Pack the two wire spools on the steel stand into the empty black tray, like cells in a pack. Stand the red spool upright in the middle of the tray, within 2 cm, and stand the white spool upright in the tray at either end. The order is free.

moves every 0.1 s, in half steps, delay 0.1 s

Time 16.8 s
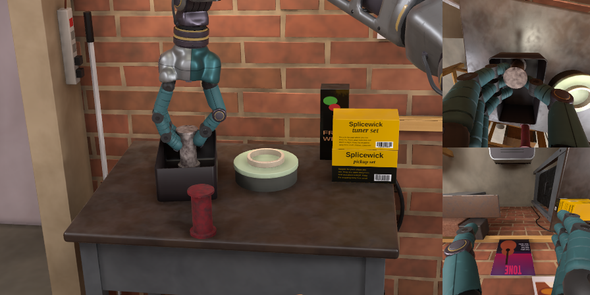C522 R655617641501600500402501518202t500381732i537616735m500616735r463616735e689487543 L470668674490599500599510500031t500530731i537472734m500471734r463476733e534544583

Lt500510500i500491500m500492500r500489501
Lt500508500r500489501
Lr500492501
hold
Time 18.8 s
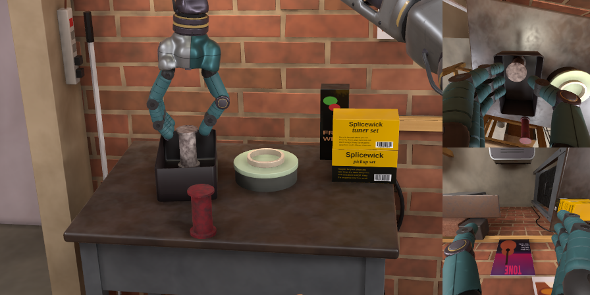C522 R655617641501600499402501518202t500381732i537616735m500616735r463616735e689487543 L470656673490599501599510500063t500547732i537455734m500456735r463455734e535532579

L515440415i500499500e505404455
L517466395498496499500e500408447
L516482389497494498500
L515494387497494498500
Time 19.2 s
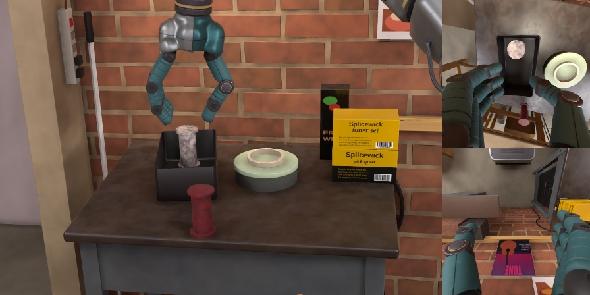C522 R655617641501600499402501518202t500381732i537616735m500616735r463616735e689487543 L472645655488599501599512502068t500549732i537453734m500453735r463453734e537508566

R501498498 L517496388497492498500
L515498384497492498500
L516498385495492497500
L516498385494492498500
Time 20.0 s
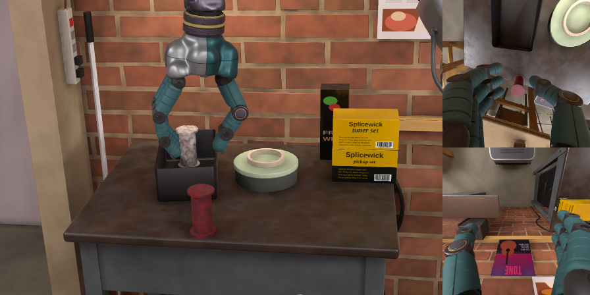C522 R655617641501600499402501518202t500381732i537616735m500616735r463616735e689487543 L479646610488599501599512512068t500549732i537453734m500453735r463453734e539485542

L512516401494494498500
L510524429494494498500
L506526463
L503516485
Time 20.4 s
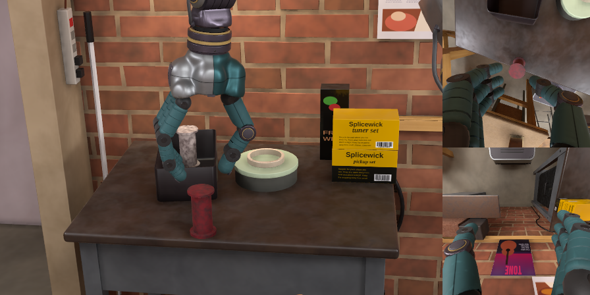C522 R655617641501600500402501518202t500381732i537616735m500616735r463616735e689487543 L482651589489599499598511517068t500549732i537453734m500453735r463453734e539480535

hold
hold
L502494497
hold
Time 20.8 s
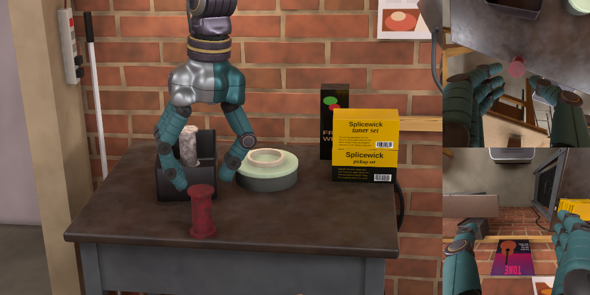C522 R655617641501600500402501518202t500381732i537616735m500616735r463616735e689487543 L482653589489599498598511517068t500549732i537453734m500453735r463453734e539481535

L501506496
L499520494
L499532494
L499536497503500499500
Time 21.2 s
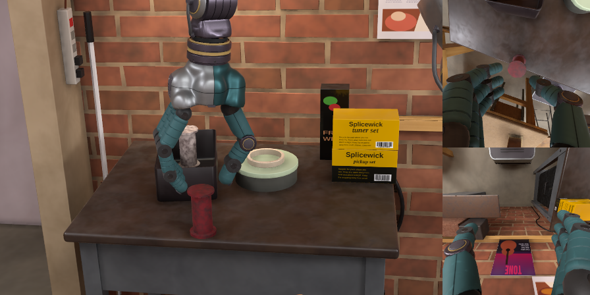C522 R655617641501600500402501518202t500381732i537616735m500616735r463616735e689487543 L482655588490599497598511517068t500549732i537453734m500453735r463453734e538482537

L501538496
L502536497
L502530497
L502524497
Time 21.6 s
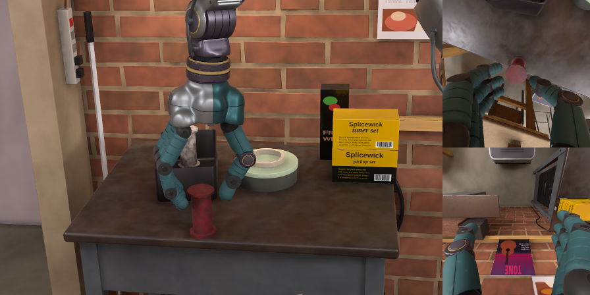C522 R655617641501600500402501518202t500381732i537616735m500616735r463616735e689487543 L481665588490599498598510517068t500549732i537453734m500453735r463453734e535488543

L502512497
hold
hold
hold
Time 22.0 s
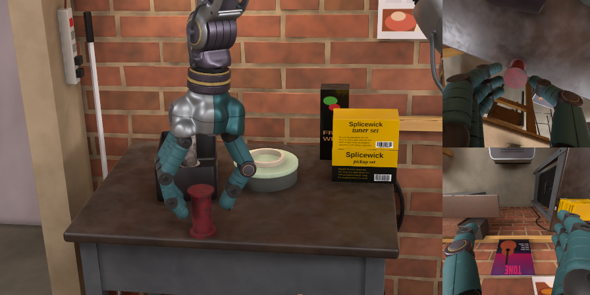C522 R655617641501600500402501518202t500381732i537616735m500616735r463616735e689487543 L481668588490599498598510517068t500549732i537453734m500453735r463453734e535489544

hold
hold
L500496500
hold
hold
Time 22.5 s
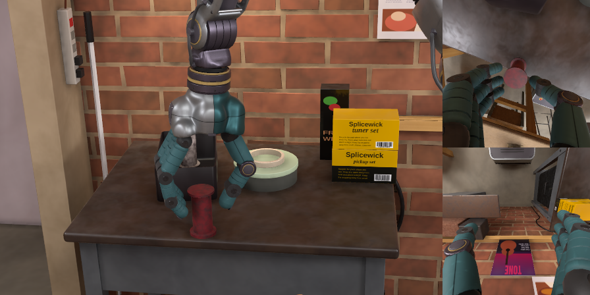C522 R655617641501600500402501518202t500381732i537616735m500616735r463616735e689487543 L481668588490599498598510517068t500549732i537453734m500453735r463453734e535489544

hold
Lt500495500i500505500m500505500r500504500
Lt500490500i500510500m500511500r500510500
Lt500488500i500512500m500512500r500511500
Lt500488500i500511500m500512500r500511500
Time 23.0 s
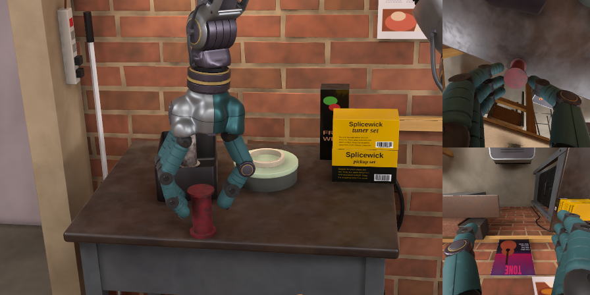C522 R655617641501600500402501518202t500381732i537616735m500616735r463616735e689487543 L481668588490599498598510517052t500542732i537461734m500462735r463461734e535489544

Lt500488500i500512500m500512500r500511500
Lt500489500i500511500m500512500r500511500
Lt500489500i500511500m500505500r500511500
Lt500500501i500505500m500501500r500504500
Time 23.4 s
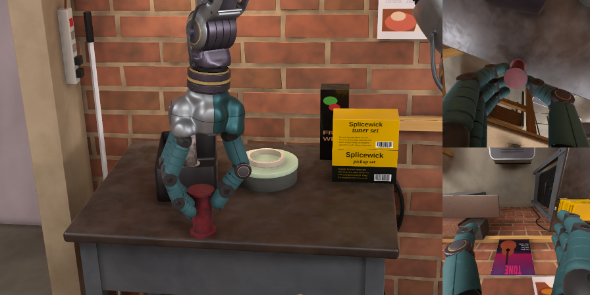C522 R655617641501600500402501518202t500381732i537616735m500616735r463616735e689487543 L481668588490599498598510517028t500530732i537474735m500474735r463473734e535489544

Lt500502500i500499500r500504500
Lt500497499i500502499m500503499r500499500
Lt500492498i500504499m500505499r500502500
Lt500488496i500506498m500507498r500503499
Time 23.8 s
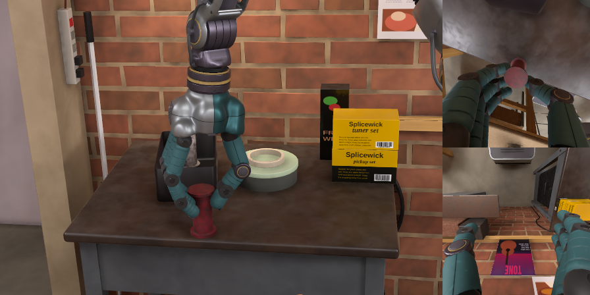C522 R655617641501600500402501518202t500381732i537616735m500616735r463616735e689487543 L481668588490599498598510517027t500530732i537474735m500474735r463476734e535489544

Lt500490497m500505499
Lt500492497r500502499
Lt500493498
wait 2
L502482497
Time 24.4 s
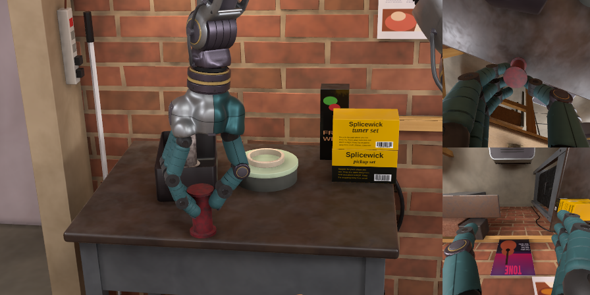C522 R655617641501600500402501518202t500381732i537616735m500616735r463616735e689487543 L481668588490599498598510517026t500528732i537474735m500474735r463478733e535489544

L502462497
L501434498m500506498
L502414501
L502402508t500492497i500506498e514464456
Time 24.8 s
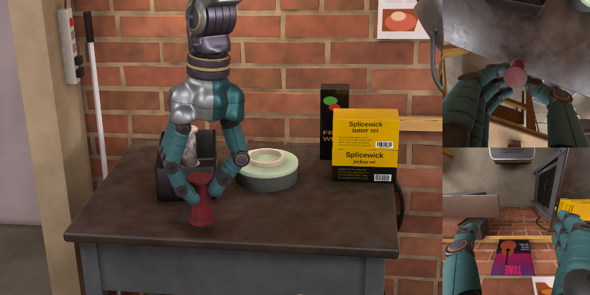C522 R655617641501600499402501518202t500381732i537616735m500616735r463616735e689487543 L481657589490599499598510518026t500528732i537474735m500474735r463478733e538482537

L498400520497502501500t500490497i500507498r500501500e511472464
L493412546497504501500m500507498
L490430571498506499500
L486454590498508499500
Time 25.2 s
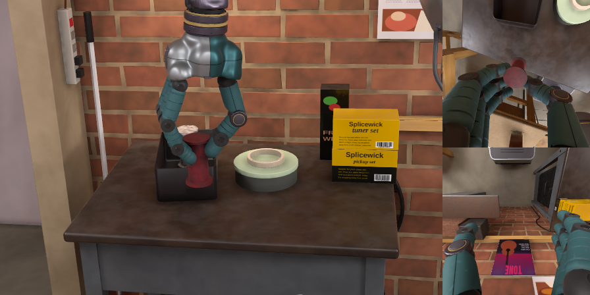C522 R655617641501600500402501518202t500381732i537616735m500616735r463616735e689487543 L480640595489599499598511516025t500528732i537474735m500474735r463479733e539477530

L485472599498508499500
L485488602499506502500
L485492602501506503500
L487494600502508501500
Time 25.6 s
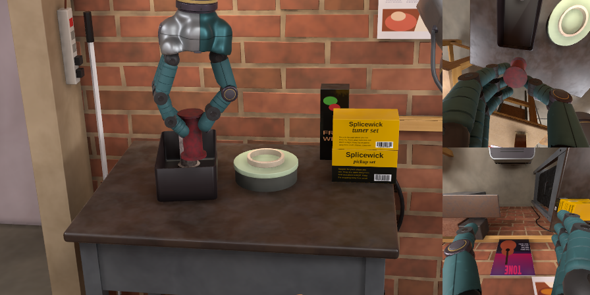C522 R655617641501600500402501518202t500381732i537616735m500616735r463616735e689487543 L476635617490599497599510511025t500527732i537474735m500474735r463479733e539484541

L485492602503508502500
L484494601505506503500
R501496498 L484498601505506503500
L486504595504508501500
